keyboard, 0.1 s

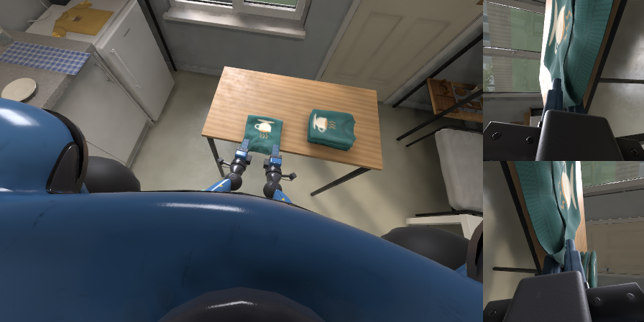R 160 749 356, 16 26 95, 3 -97 26, 9. L 23 751 387, 26 27 93, -7 96 -26, 8. Base. Camera 1620, 0 93 36, 100 0 0

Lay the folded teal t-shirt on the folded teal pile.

R> r8 k1 x2 L> r9 w1 k1 x4
